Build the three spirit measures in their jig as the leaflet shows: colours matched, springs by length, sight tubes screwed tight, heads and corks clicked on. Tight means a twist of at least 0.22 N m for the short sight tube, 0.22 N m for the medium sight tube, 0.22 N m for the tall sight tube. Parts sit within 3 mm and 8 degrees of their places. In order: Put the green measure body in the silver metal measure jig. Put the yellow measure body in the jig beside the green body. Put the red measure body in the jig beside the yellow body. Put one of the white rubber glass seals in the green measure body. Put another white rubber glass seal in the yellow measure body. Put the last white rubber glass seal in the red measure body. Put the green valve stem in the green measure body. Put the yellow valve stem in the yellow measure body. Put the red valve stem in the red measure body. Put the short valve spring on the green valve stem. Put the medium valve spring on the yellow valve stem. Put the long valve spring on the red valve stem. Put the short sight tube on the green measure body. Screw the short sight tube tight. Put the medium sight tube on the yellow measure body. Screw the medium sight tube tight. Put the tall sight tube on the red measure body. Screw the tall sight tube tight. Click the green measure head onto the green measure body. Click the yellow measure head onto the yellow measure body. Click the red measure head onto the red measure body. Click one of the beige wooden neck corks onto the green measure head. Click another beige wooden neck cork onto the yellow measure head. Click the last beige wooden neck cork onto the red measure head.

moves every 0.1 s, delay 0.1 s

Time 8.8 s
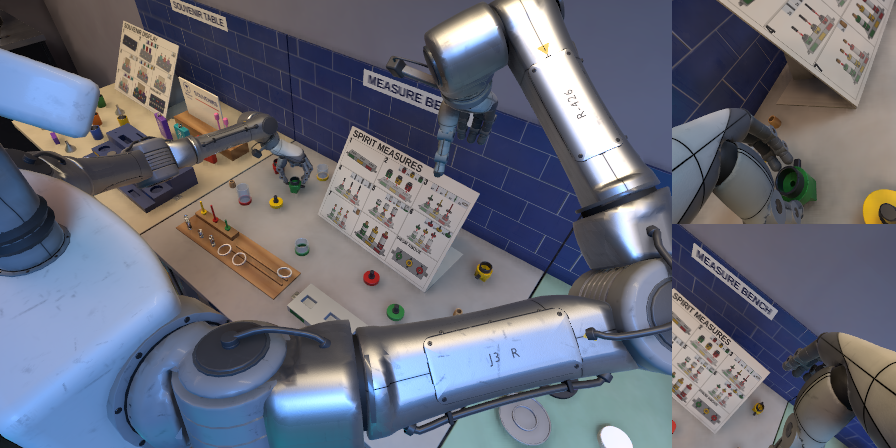C546 R552597390500600500561500579104t509490633i525612635m507613635r489613631e574581300 L469710508500600500401500487041t514478634i526422635m506420635r489457571e393641438

Lt500497500i500504500m500504500
Lt500497500i500504500m500504500
Lt500497500i500504500m500504500
Lt500497500i500505500m500504500
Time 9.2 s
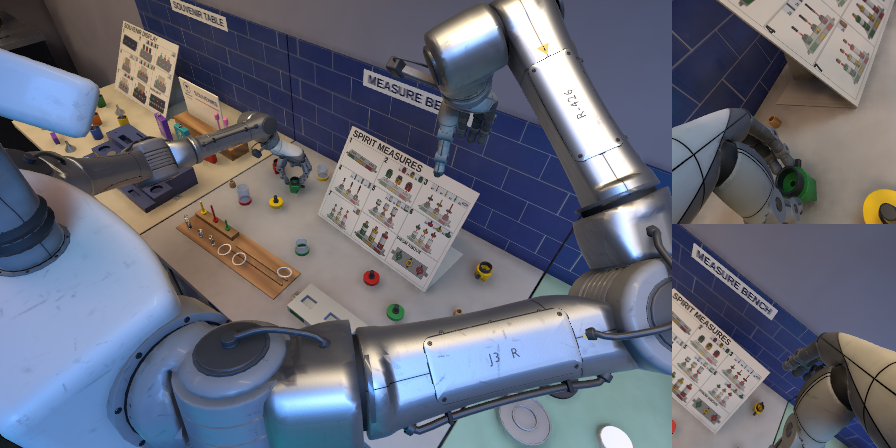C546 R552597390500600500561500579104t509490633i525612635m507613635r489613631e574581300 L469710508500600500401500487033t514475634i526427635m506425635r489457571e393641438

Lt501497500i500505500m500504500
Lt500501500i500499500m501504500
Lm501504500
Lt500498500i500502499m500499500
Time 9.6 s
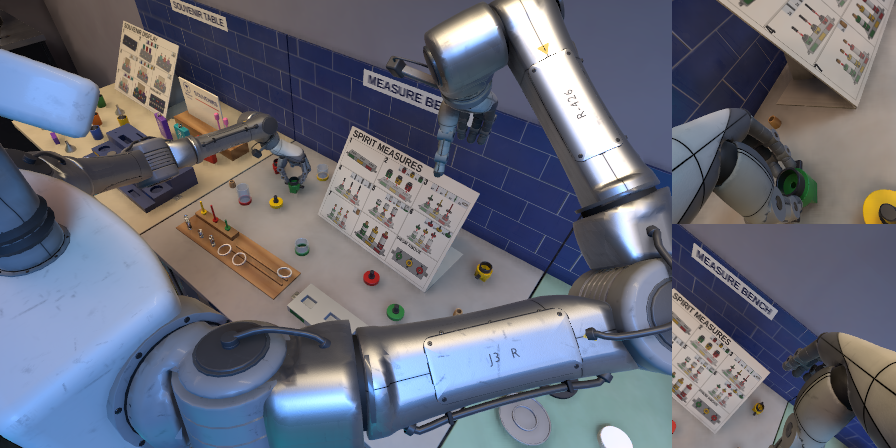C546 R552597390500600500561500579104t509490633i525612635m507613635r489613631e574581300 L469709508500600500401500487028t514474634i526429636m507430635r489457571e393641438

Lt501487497i499508498m499503498r500500499
L500495498t502477494i498513497m499508497r500500497
L500487498t502479494m500509497
L499481499t502481495m500508497r500500497
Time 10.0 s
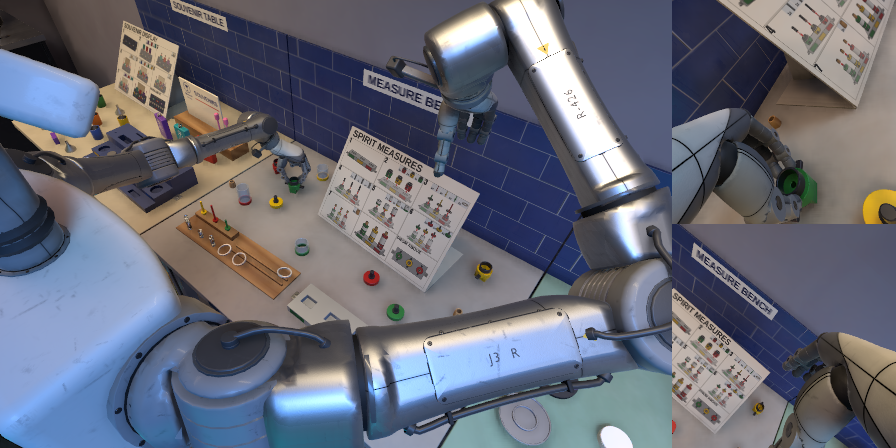C546 R552597390500600500561500579104t509490633i525612635m507613635r489613631e574581300 L469709508500600500401500487025t515472634i526430635m506431634r489457570e393641438

L498480499t501481495r500500497
L499485498t501481495r500500497
L500491498t502480494r500499497
Lt502479494i498512496r500499497
